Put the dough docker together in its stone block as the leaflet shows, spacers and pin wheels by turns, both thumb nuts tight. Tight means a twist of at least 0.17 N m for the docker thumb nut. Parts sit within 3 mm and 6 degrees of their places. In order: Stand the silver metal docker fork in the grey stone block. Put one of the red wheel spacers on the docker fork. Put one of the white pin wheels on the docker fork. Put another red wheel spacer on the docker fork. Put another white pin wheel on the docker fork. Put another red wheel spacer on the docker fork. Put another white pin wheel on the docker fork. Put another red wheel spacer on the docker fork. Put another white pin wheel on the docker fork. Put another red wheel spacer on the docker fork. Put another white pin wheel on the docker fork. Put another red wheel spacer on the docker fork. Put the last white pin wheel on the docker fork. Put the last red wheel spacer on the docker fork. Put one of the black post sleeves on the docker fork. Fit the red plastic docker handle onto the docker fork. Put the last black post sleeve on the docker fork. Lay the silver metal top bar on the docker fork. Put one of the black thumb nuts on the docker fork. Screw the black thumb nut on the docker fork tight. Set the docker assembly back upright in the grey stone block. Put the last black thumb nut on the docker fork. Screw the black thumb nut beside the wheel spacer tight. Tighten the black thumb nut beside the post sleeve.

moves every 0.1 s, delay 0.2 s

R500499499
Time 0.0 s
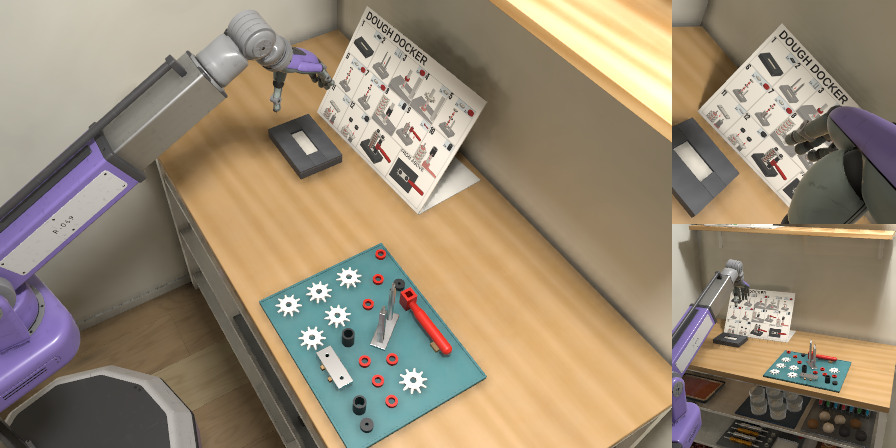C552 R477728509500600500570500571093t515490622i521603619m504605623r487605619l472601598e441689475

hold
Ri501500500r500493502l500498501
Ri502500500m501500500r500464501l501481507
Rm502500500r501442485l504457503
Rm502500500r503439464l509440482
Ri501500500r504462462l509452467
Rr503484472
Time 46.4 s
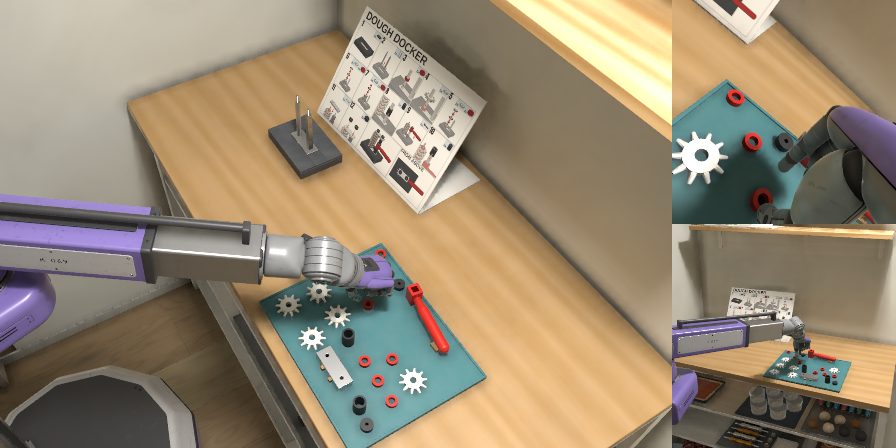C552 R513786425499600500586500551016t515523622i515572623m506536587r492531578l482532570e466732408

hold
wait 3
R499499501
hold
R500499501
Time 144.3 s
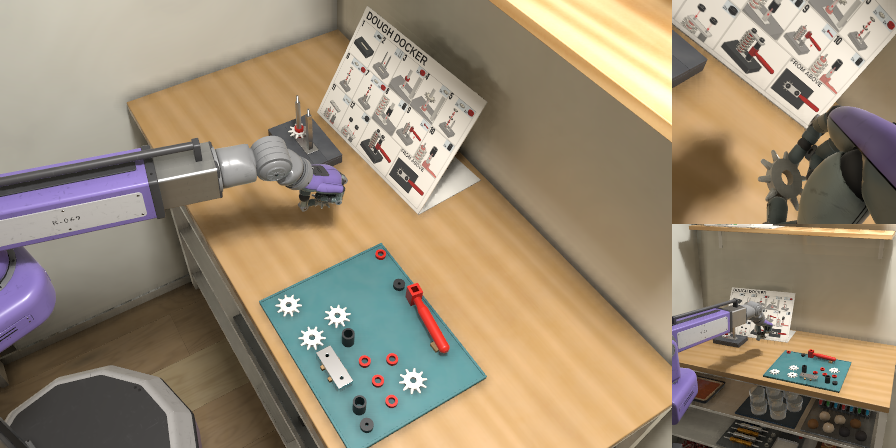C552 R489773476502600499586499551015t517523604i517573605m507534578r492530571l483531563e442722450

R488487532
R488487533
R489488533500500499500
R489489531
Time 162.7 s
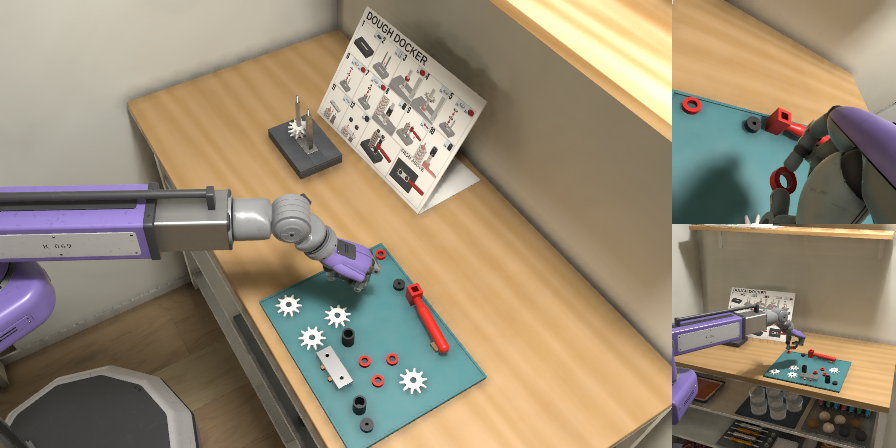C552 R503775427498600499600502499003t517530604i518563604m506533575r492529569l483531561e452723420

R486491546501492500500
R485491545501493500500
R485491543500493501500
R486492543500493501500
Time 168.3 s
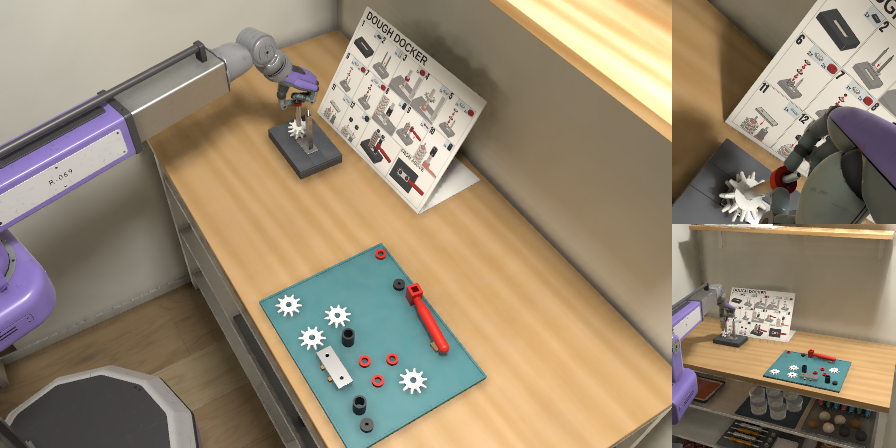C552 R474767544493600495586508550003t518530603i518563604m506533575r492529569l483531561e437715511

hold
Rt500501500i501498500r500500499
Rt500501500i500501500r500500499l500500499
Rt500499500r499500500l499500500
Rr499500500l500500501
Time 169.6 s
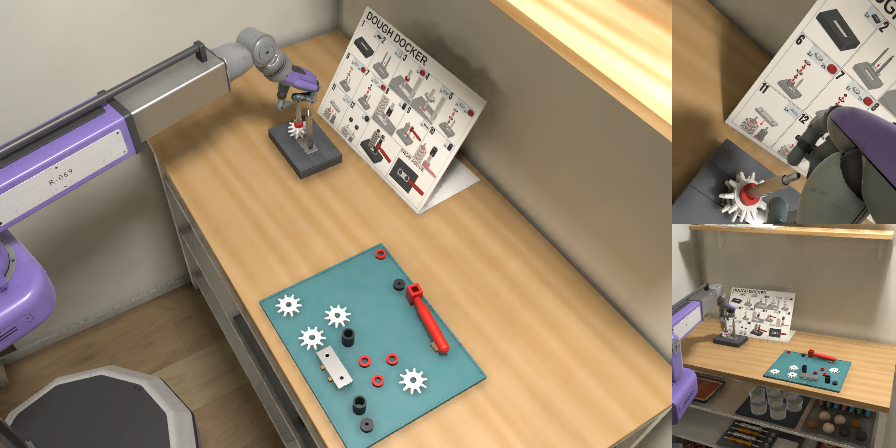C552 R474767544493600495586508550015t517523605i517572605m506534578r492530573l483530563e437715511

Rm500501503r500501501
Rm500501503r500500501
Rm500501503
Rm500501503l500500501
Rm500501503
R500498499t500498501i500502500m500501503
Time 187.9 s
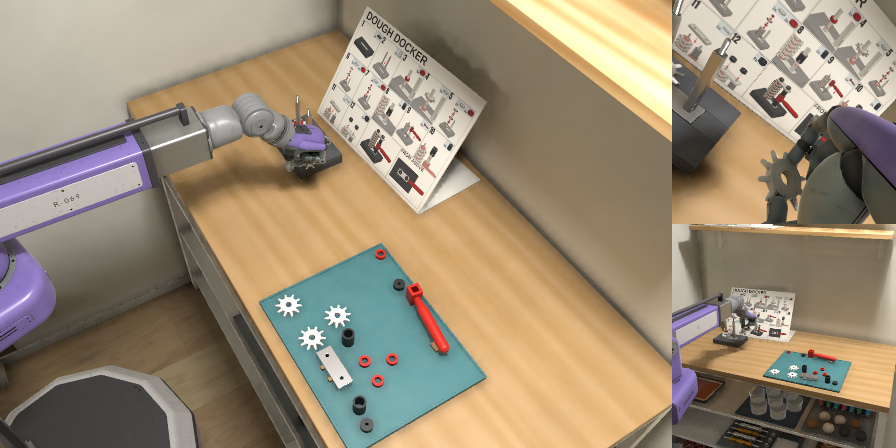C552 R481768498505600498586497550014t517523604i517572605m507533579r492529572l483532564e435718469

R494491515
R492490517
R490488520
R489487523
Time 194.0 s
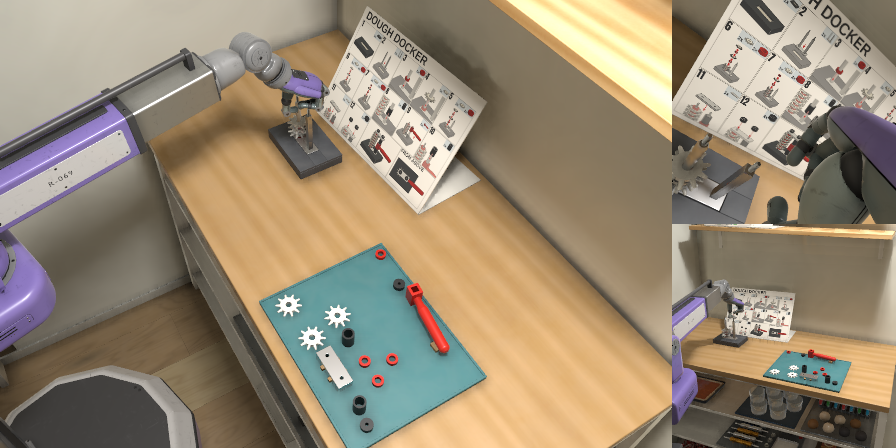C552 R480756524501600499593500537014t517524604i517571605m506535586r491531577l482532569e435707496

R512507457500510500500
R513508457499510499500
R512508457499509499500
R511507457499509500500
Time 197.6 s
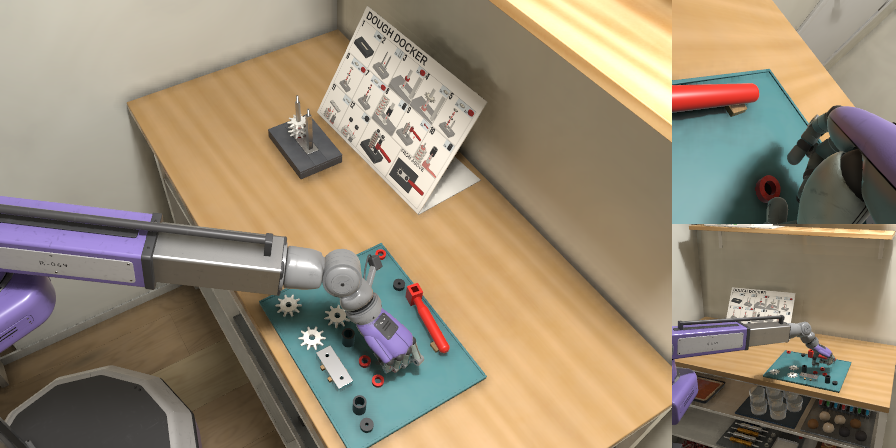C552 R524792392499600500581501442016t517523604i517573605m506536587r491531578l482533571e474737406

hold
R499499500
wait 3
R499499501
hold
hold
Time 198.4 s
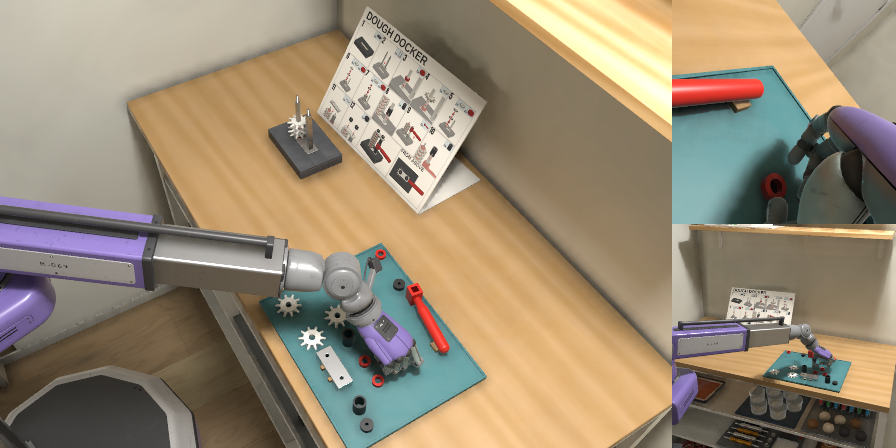C552 R524793392499600500581500442016t517523604i517573605m506536587r491531578l482533571e474739406

hold
R499502499
R499505499
R499506499
R499506499
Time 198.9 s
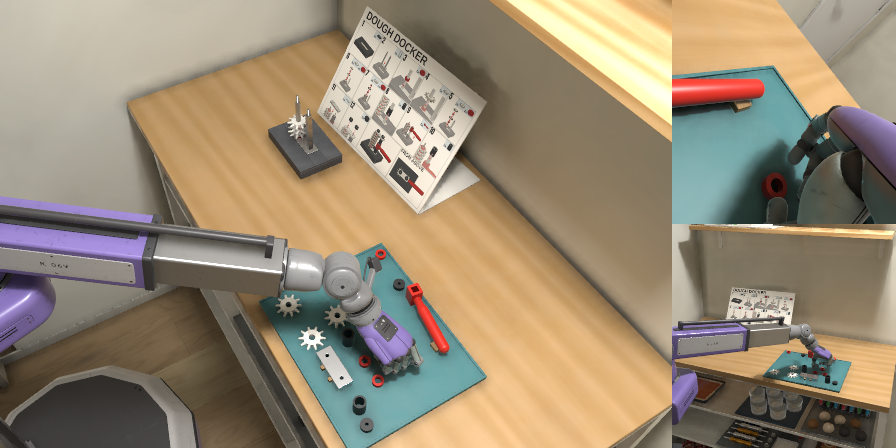C552 R524794392499600500581500442016t517523604i517573605m506536587r491531578l482533571e474739407

R500506499
R500505499
R500503500
hold
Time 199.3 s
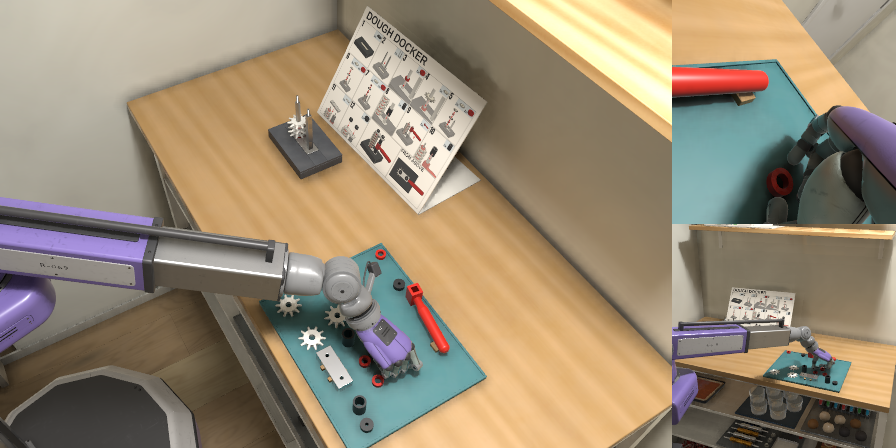C552 R523797392499600500581500442016t517523604i517573605m506536587r491531578l482533571e474742406

hold
Rt501503500i500497501
Rt501505499i500496500
hold
Rt500503500i500495500
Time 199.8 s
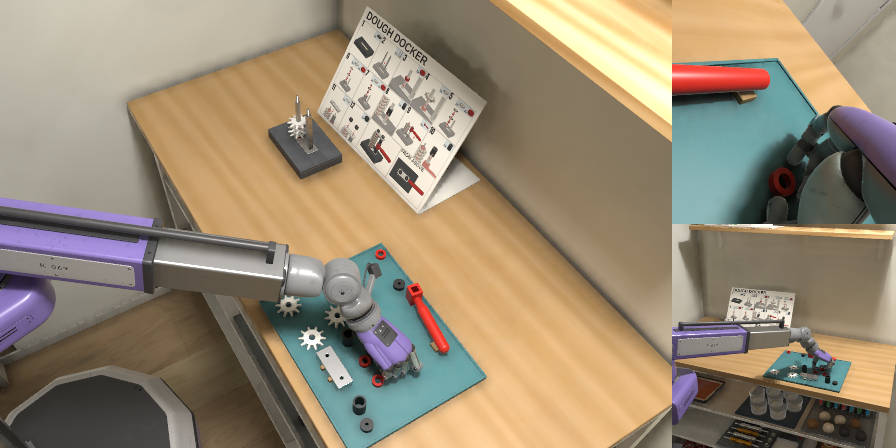C552 R524797392500600500581500442015t517524604i517572605m506536587r491531578l482533571e474743406

Rt500502500i500496500
Ri500496500
Rt500502500i500496500
Rt500503500i500496500
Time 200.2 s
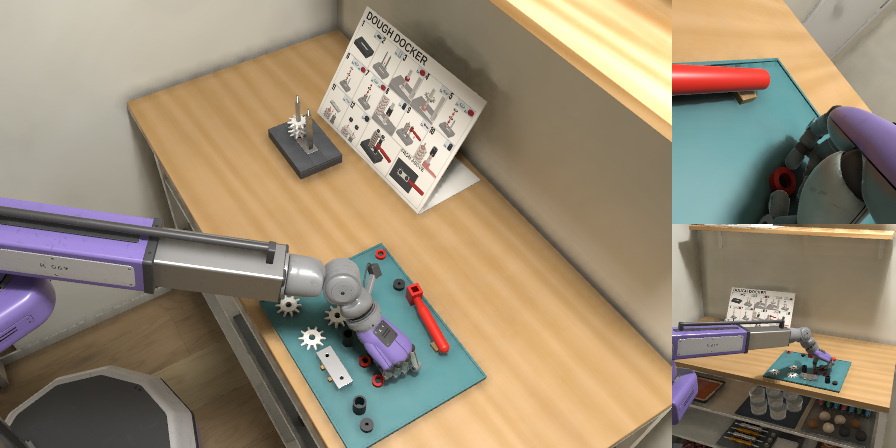C552 R524797392500600500581500442008t517529604i518567605m506536587r491531578l482533571e474743406

Rt500503500i500496500
Rt500499500i500499500
Rt501501499i501497499m500499497r500499497l501499498
Rm500498496r500499496l501499496
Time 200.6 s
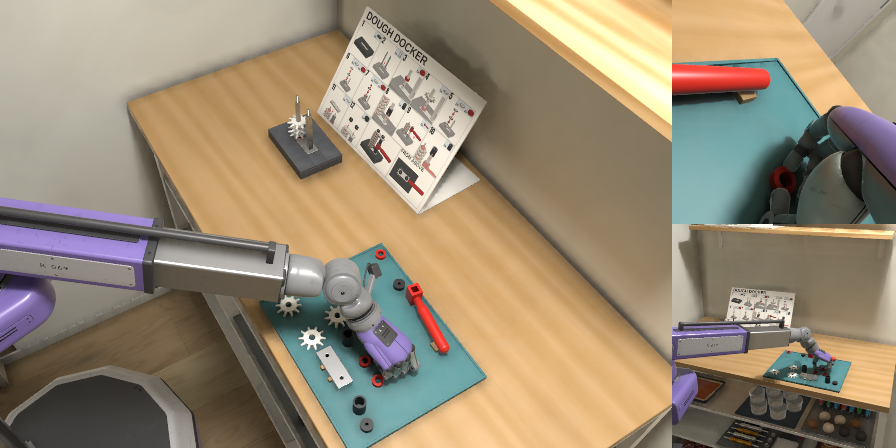C552 R524797392500600500581500442005t517530604i518564605m506536587r491531578l482533571e474743406

Rt500504499i500497499m500498496r500499496l502499496
Ri500497499m500498496r500499496l502499496
Rm500498496r500499496l501499496
Rm500499496r500499496
Rm500499496r500499496l501500498
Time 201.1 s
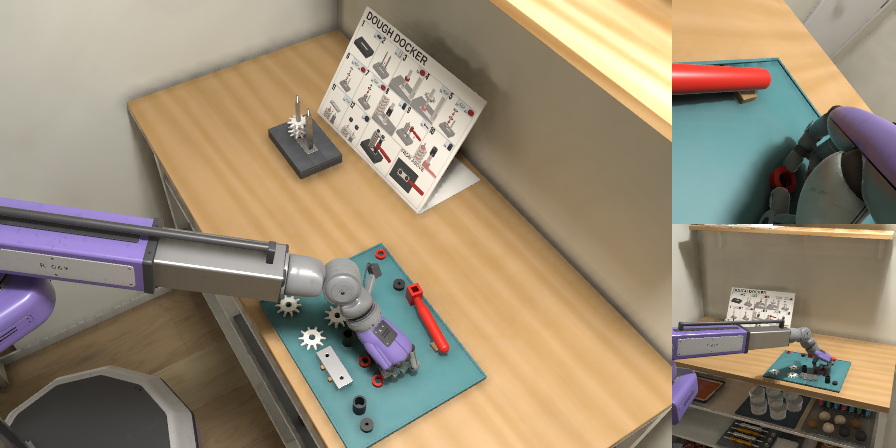C552 R524797392500600500581500442003t518531604i518563604m507534581r492530574l483531565e474743406

hold
hold
Rm500500498r500500497l500501499
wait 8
R499496500
R499493500
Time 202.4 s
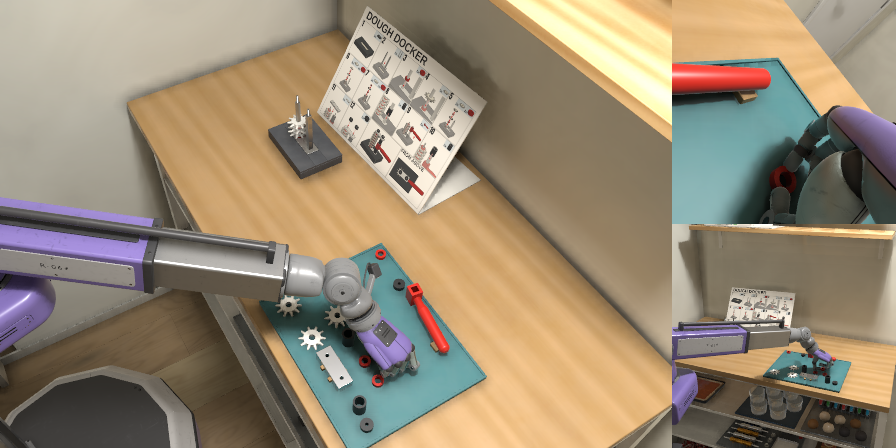C552 R524797392499600500581500442002t518531604i518563604m507533576r492529569l483531561e474743406

R499490501
R499488502500499500500
R498484504500498500500
R496481506500497500500
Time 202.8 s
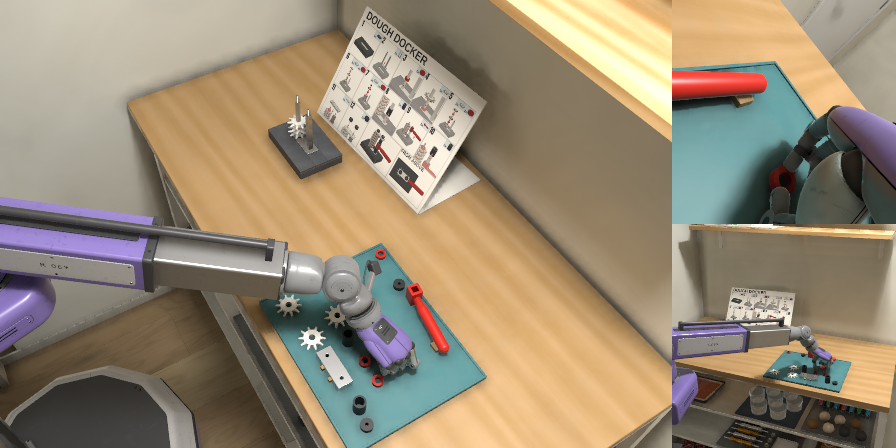C552 R523795392499600500581500442002t518531604i518563605m507533576r492529569l483531561e474741406

R495479509500495500500
R494478513500494500500
R491482520500493501500
R489486528501493501500
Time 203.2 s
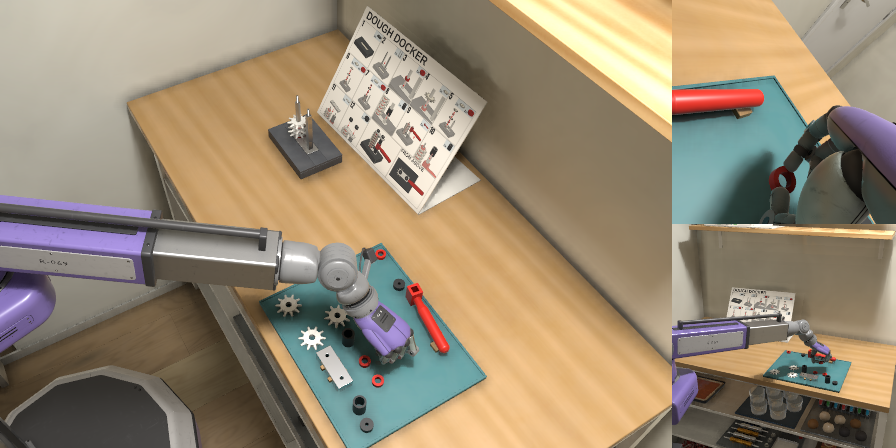C552 R522787395499600500584500446002t518531604i518563605m507533576r492529569l483531561e472735407

R487488535501491501500
R485489541501490500500
R483491543500489500500
R482492544500489501500
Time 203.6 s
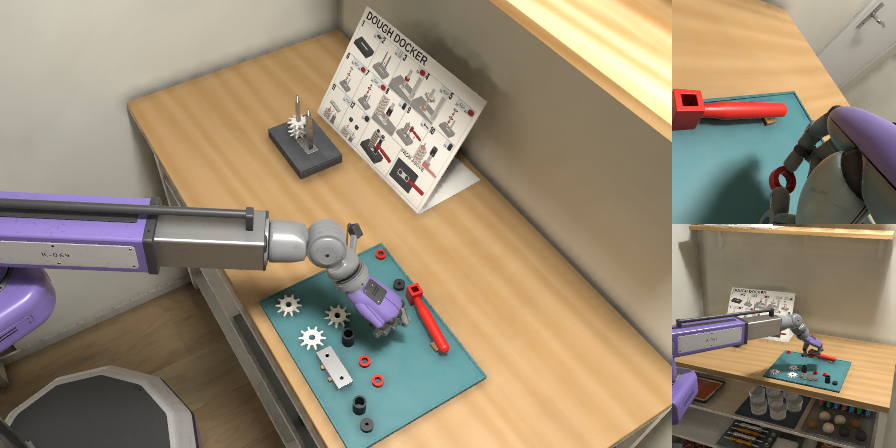C552 R517782407498600500590502456002t518531604i518563605m507533576r492529569l483531561e467729414

R483491544501489501500
R484490543501489501500
R484489543501489501500
R484489542501489501500
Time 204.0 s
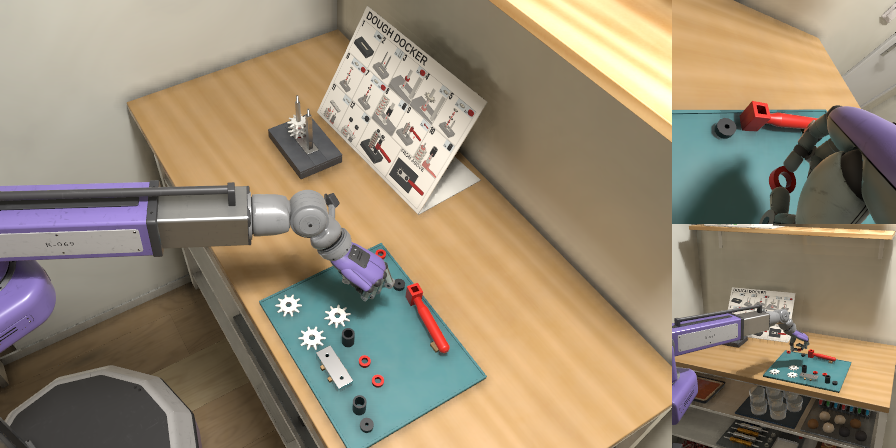C552 R510778425498600500596502471002t518531604i518563605m507533576r492529569l483531561e459726425

R483489543501489501500
R483490542501489501500
R483490543501489501500
R482490542501489501500
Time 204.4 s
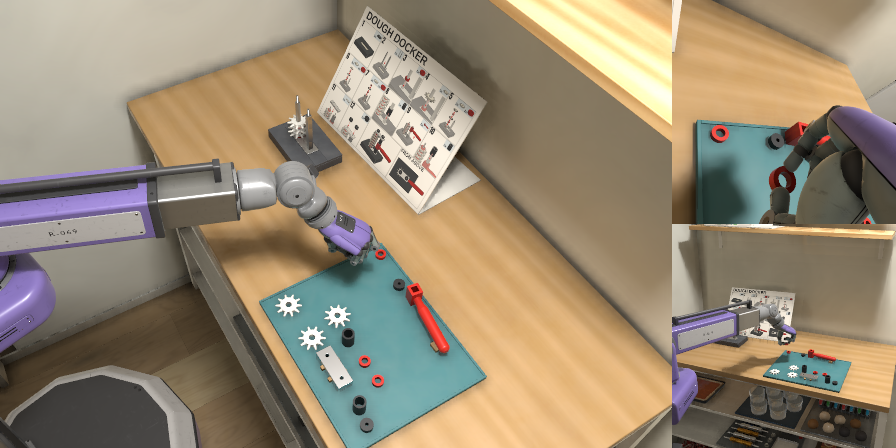C552 R503774442497600500599503486002t518531604i518563605m507533576r492529569l483531561e453722436

R482490542500489501500
R482490543501489501500
R483489544501489501500
R483489544501489501500
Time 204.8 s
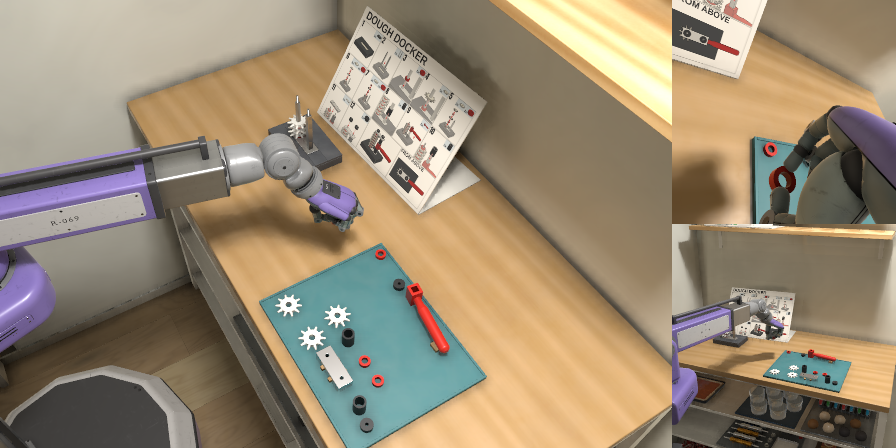C552 R496770460496600499600504501002t518531604i518563605m507533576r492529569l483531561e447719447

R483490544501489501500
R483490544501489501500
R483489543501489501500
R483489543501489501500
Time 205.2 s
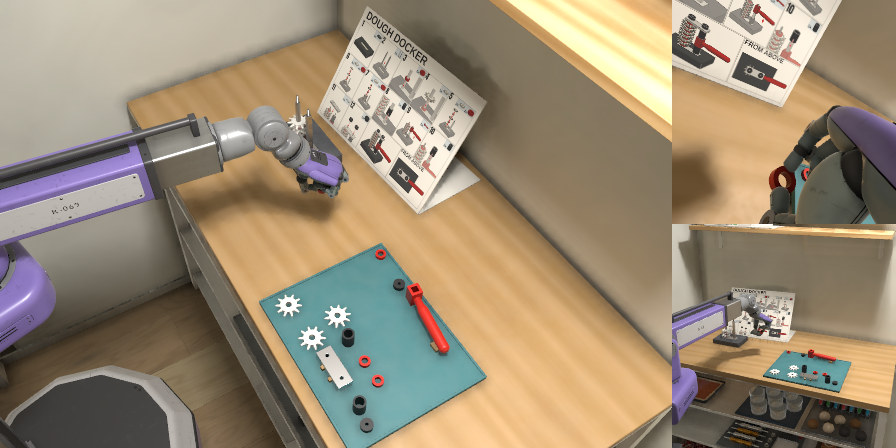C552 R489766478495600499598505516002t518531604i518563605m507533576r492529569l483531561e442716458

R482489543501489501500
R482489543501489501500
R483489543501489501500
R484489542501489501500
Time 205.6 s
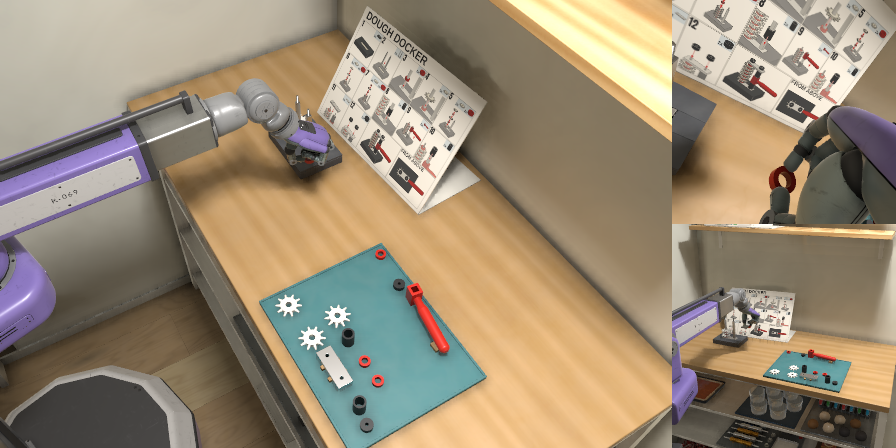C552 R481762496494600498595506532002t518531604i518563605m507533576r492529569l483531561e438712470

R484489540501489501500
R485491537501490501500
R489493534501493501500
R495495531501496500500
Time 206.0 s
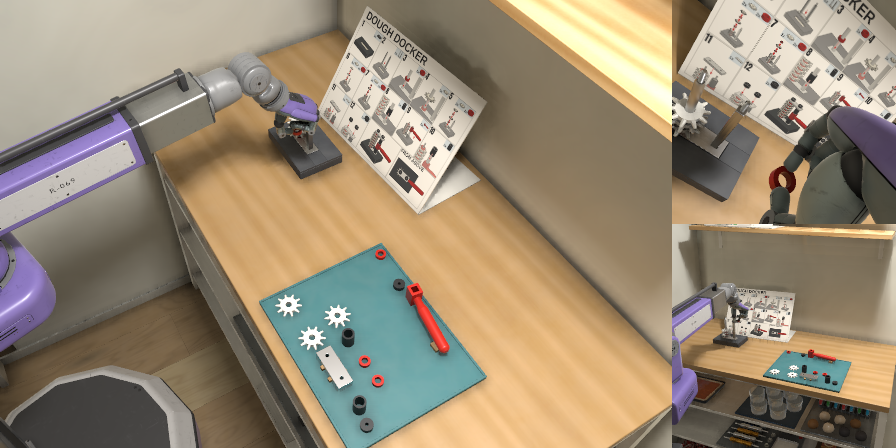C552 R474758513493600497589507546002t518531604i518563605m507533576r492529569l483531561e434708482

R500497530
R502499530
R503500530
R503501530
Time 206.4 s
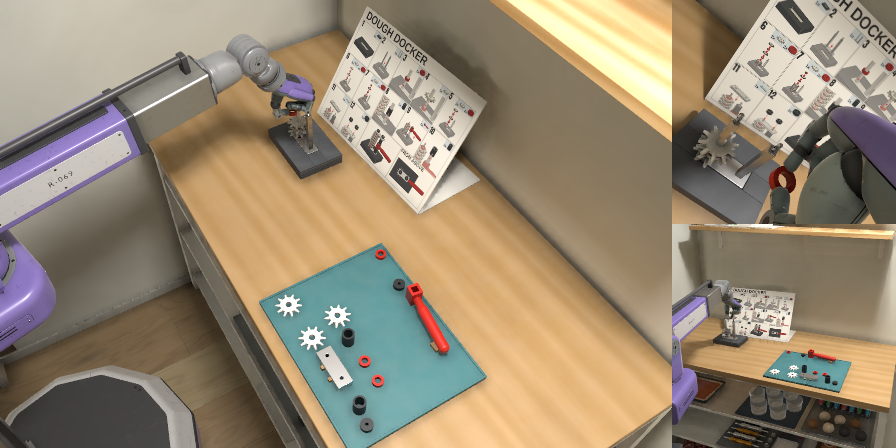C552 R472757526493600497586507550002t518531604i518563605m507533576r492529569l483531561e434707492

R503500528
R503500525
R502501520
R501502514
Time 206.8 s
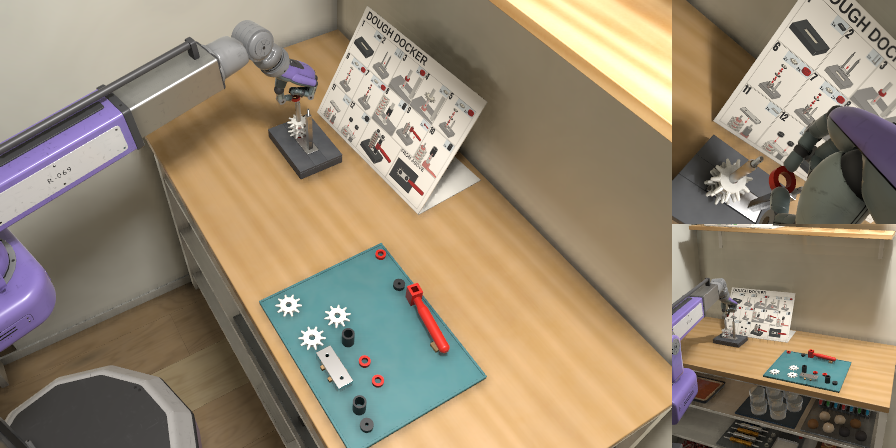C552 R473757538493600498586507550002t518531604i518563605m507533576r492529569l483531561e436707504

R500504508
R499505503
hold
hold
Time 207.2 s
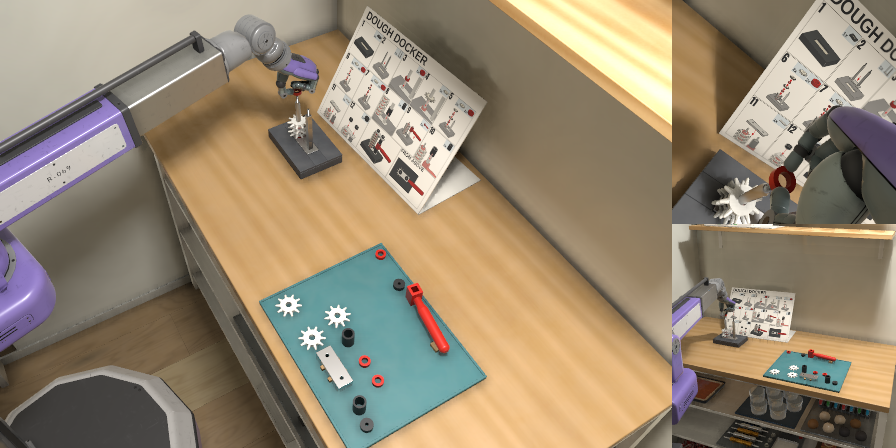C552 R474759544493600498586507550002t518531604i518563605m507533576r492529569l483531561e437708510

R500499499
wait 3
R500499498
R500499497
hold
hold
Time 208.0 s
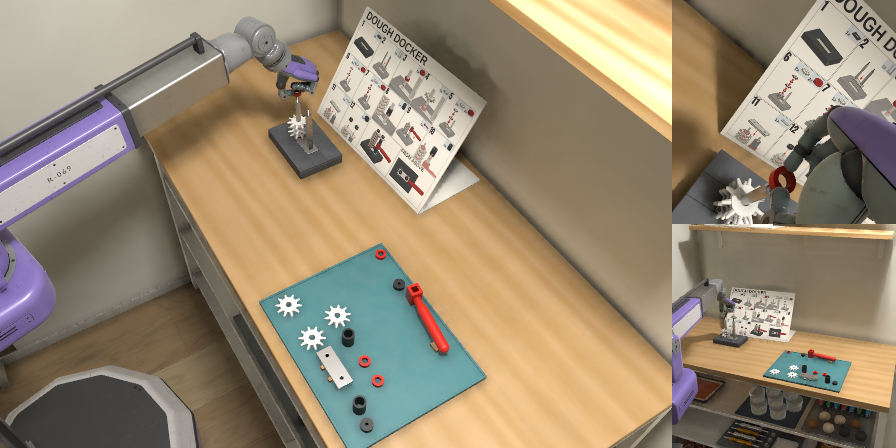C552 R474760544493600498586507550002t518531604i518563605m507533576r492529569l483531561e437709510

hold
R500501498
R500504498
R500507498
R500508499
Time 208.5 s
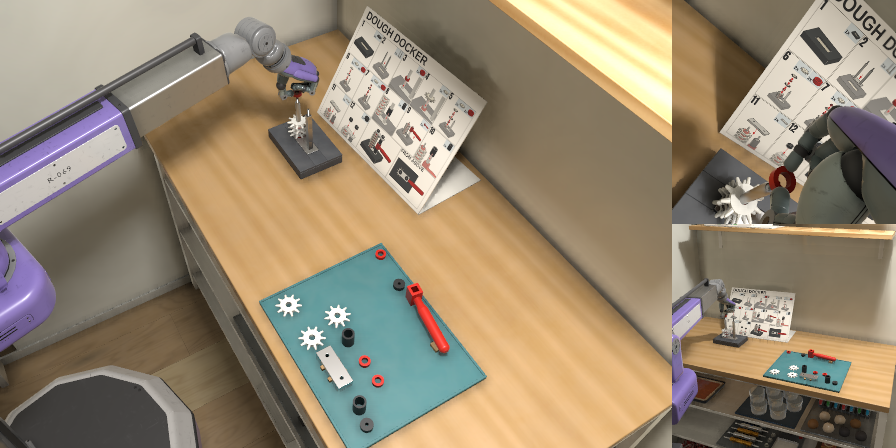C552 R474760544493600498586507550002t518531604i518563605m507533576r492529569l483531561e437709510

R500508499
R500507499
R500505499
R500504499
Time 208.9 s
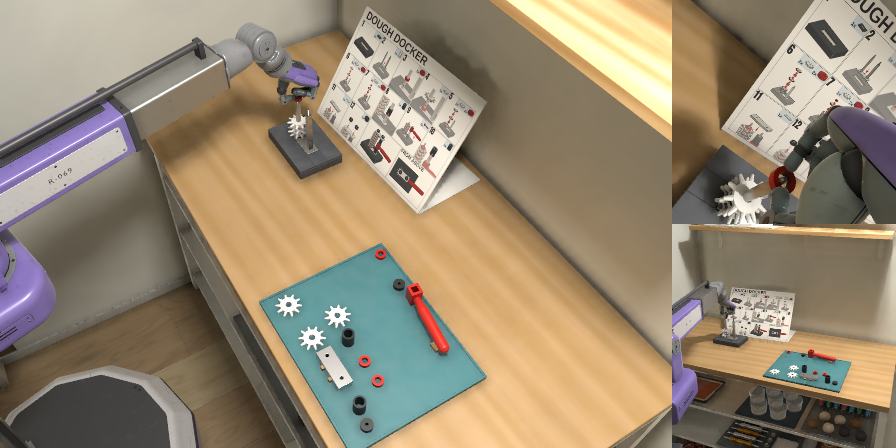C552 R474763543493600498586507550002t517531604i518563605m507533576r492529569l483531561e437712510

R499504499
R499504498
hold
R500500499
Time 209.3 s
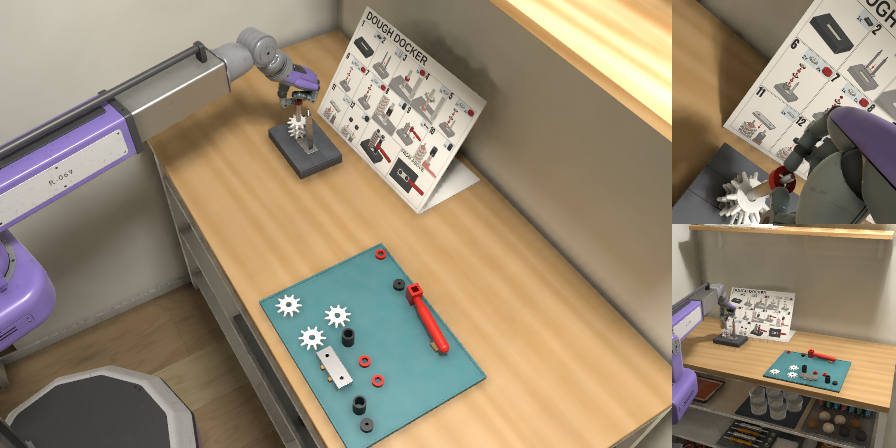C552 R474766543493600498586507550002t518531604i518563605m507533576r492529569l483531561e437714510

hold
hold
hold
Rt500501499i500498500
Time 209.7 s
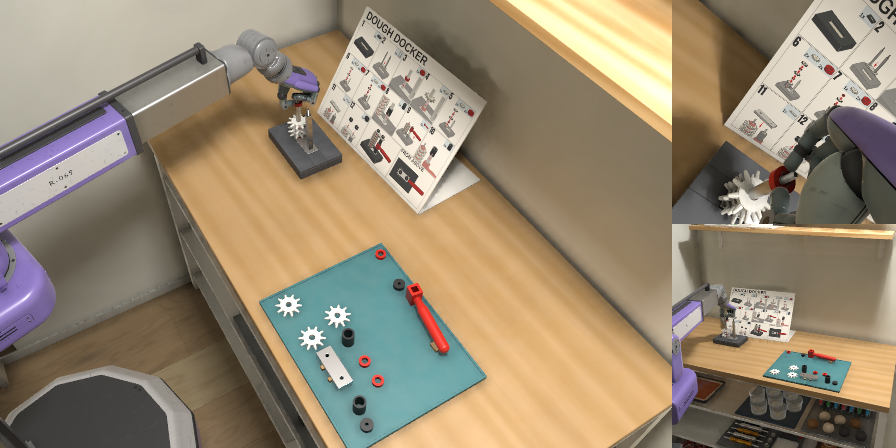C552 R474767543493600498586507550002t517531604i518563605m507533576r492529569l483531561e437715510

Rt500499500i500501500r500500501
Rr500500501
Rt500499500r500500499
Rt500499500i500501500r500500499
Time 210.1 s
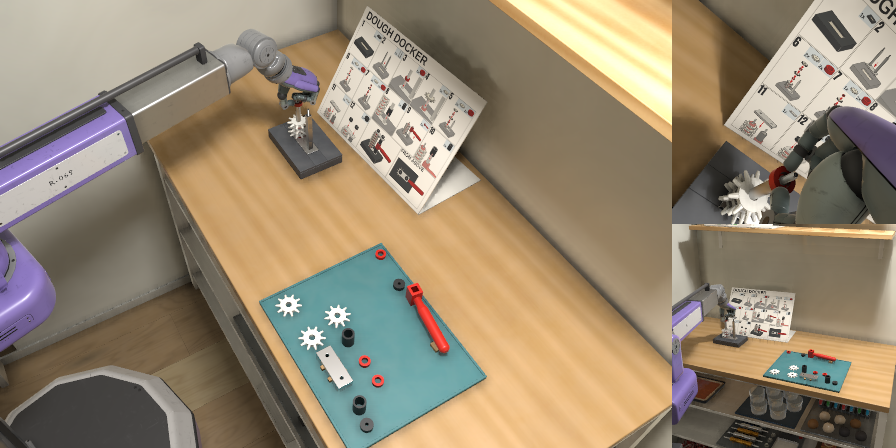C552 R474767543493600498586507550002t518531604i518564605m507533576r492529569l483531561e437715510

Rt500498500
Rt500495500i499505500m500500501r500500501
Rt500493501i499508500m500501504r500501503l500500502
Rt499495500m500502508r499502505
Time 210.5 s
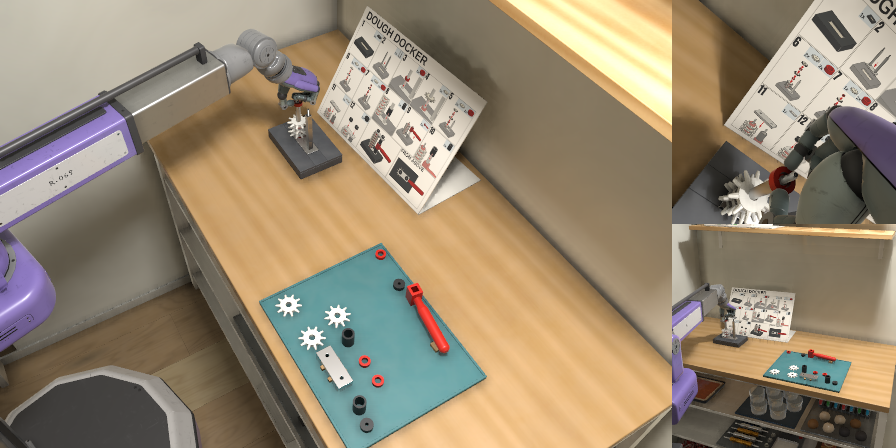C552 R474767543493600498586507550005t518529605i518565605m507533576r492529569l483531561e437715510

Rm500503508r499502505l500500506
Ri500501500m500502506r499501505l499501508
Rm499502504l499501506
Rr500500502
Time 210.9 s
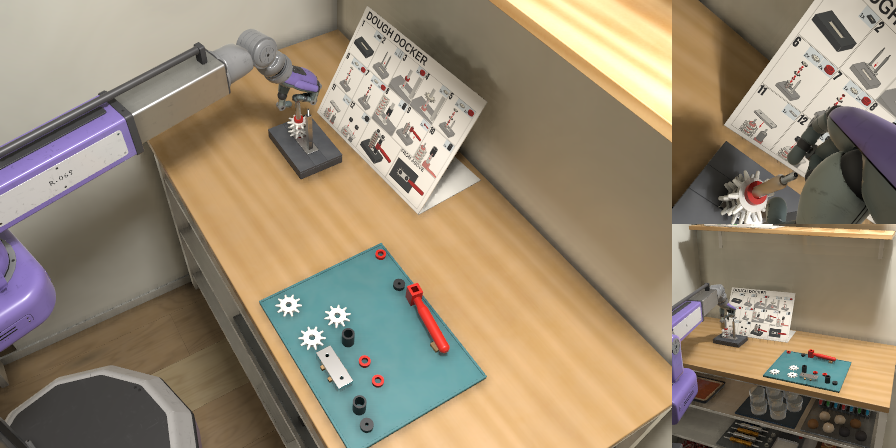C552 R474767543493600498586507550016t517523605i517573605m507534583r491531574l483531564e437715510

Rl500501502
Rm500500501
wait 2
R499491498t500497501i499503500
R499483498t499495502i499505500
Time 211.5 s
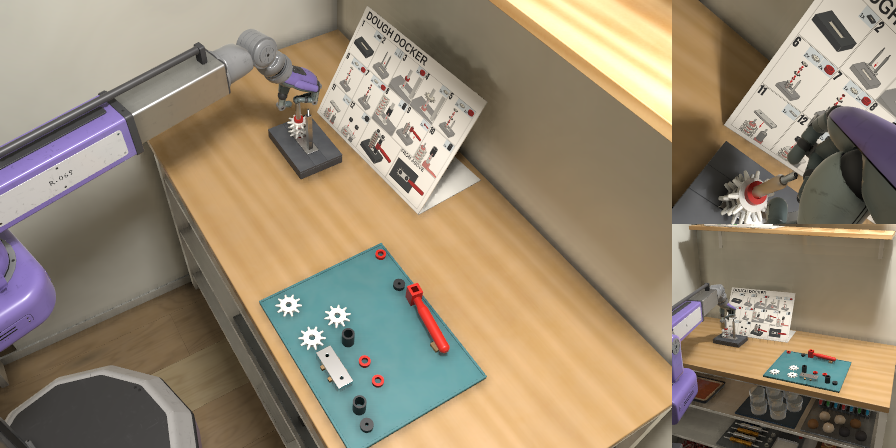C552 R474767543493600498586507550017t517523604i517573605m506536587r491531578l482533570e437715510

R499477498i499505500
R500477495
R501482486500503499500t500499500
R503488475500506498500
